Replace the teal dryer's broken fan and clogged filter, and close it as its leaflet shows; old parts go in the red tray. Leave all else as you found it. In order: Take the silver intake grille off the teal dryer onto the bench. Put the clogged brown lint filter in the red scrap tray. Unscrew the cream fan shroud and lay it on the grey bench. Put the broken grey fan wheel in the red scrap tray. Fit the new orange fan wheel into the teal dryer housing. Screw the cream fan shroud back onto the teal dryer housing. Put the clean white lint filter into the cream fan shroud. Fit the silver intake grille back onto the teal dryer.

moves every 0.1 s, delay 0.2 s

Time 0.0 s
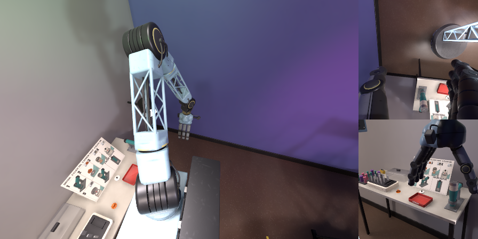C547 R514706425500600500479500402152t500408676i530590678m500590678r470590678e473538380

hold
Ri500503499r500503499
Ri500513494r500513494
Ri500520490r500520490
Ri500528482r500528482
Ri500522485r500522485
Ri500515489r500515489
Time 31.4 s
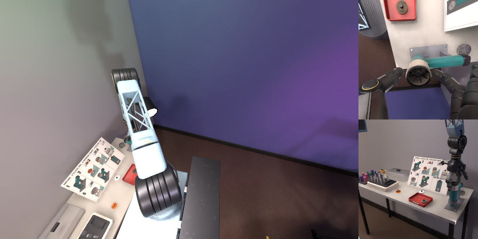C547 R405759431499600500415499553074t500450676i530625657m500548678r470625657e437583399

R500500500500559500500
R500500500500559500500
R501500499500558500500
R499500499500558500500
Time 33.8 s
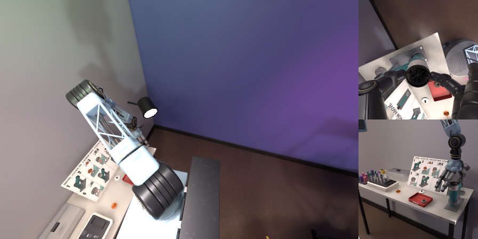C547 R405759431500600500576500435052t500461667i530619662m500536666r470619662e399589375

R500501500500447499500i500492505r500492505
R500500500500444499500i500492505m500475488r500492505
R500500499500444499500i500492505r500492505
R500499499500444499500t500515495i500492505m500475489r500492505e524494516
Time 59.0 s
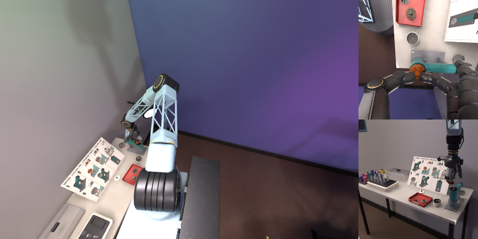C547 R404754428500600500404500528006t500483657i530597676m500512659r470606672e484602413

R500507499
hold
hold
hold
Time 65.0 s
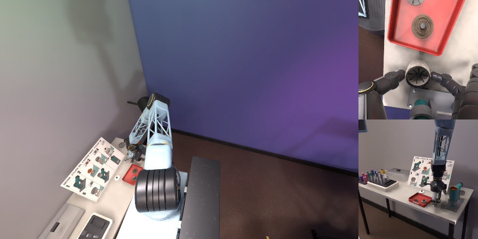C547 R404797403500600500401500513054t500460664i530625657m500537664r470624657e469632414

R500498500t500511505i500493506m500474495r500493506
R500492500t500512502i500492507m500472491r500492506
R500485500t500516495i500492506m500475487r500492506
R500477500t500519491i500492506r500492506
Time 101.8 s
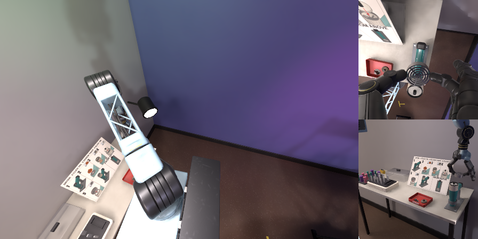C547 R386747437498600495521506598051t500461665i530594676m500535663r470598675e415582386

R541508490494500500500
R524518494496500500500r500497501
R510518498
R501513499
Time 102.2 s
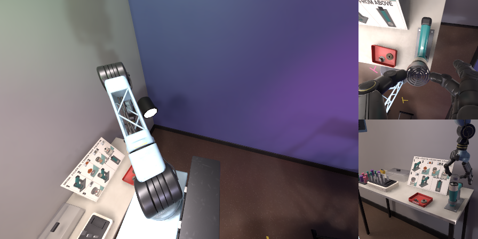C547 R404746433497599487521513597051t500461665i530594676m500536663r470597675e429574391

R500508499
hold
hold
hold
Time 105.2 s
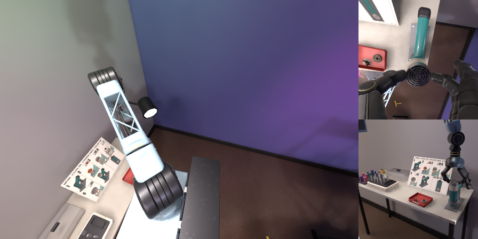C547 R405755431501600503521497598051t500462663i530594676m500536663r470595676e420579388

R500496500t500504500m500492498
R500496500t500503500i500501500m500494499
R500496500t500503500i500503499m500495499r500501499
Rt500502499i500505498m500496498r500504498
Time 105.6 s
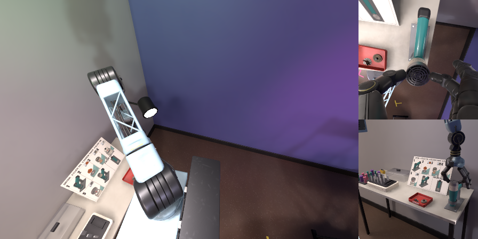C547 R405754431501600503521497598053t500460665i530593677m500536663r470594676e420578387

Rt500502499i500507497m500497498r500508496
Ri500509495m500498499r500510495
Ri500510495r500510495
Rt500501500i500509495m500499500r500508496
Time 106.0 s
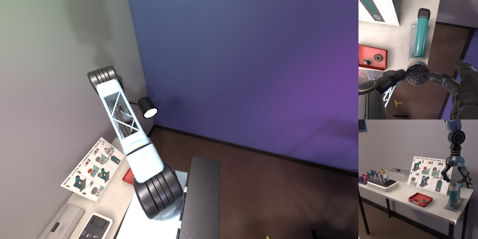C547 R405754431501600503521497598052t500460665i530598675m500535663r470598675e420577387

Ri500502499r500501499
R500499500t500500501i500494503m500499500r500495503
R500495500t500499501m500501501r500494503
R501488499499500500500t500499502m500501502
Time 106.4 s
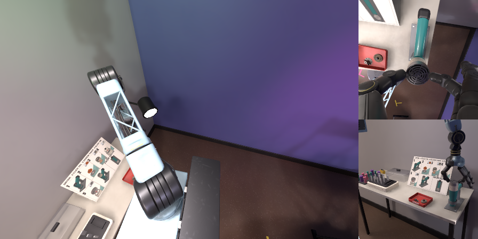C547 R405753431501600503521497598052t500459665i530608670m500535663r470608670e420577387

R501478499t500499502m500502503r500498501
R501467499499500500500t500497504i500510494m500506508r500510494
R503457493498500500500t500495508i500517490m500507511r500515491
R509452483t500492508i500519488m500511512r500516489
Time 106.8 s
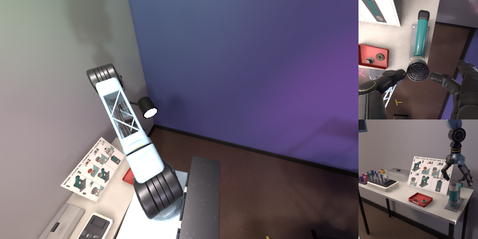C547 R405749431501600502521498598055t500458667i530601673m500536664r470602673e421573386

R514457476t500490505i500513490m500511507r500513490
R515466474499500500500t500489502i500507494m500512503r500509493
R511479479t500489500i500505496m500511501r500507495
Rt500491500i500503497m500509500
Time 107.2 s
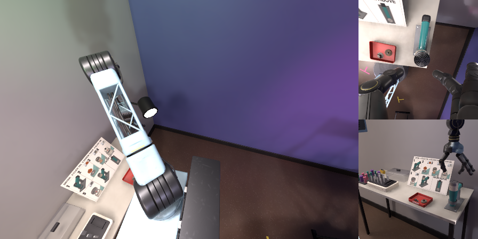C547 R408731426500600501521499598075t500450675i530619662m500548677r470618662e426557379

R501499497m500506500
R500501500i500501499
Ri500505496r500501498
Ri500505496
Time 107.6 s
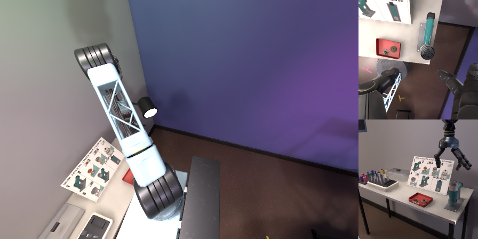C547 R411726420500600500521500598097t500439676i530621660m500559678r470623658e428551375

Ri500503497r500503497
Rr500503497
Rr500503497
Ri500503497r500503497
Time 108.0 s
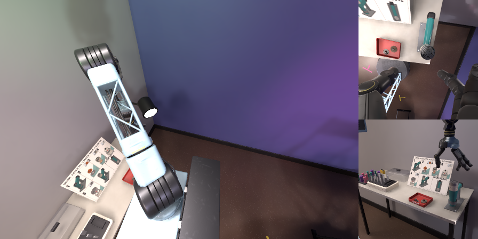C547 R411726420500600500521500598099t500438676i530625657m500560678r470620661e428551375

Rr500503497
Rr500503497
hold
Rr500503497
Rr500506494
Rr500507494
hold
Rr500503497
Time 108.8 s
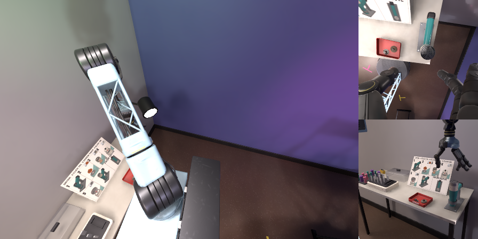C547 R411726420500600500521500598099t500438676i530622659m500560678r470618663e428551375

Rr500503497
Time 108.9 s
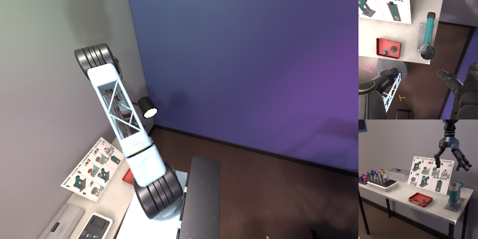C547 R411726420500600500521500598099t500438676i530622659m500560678r470619662e428551375

Rr500502498
hold
Rr500505496
hold
hold
Rr500501499
done
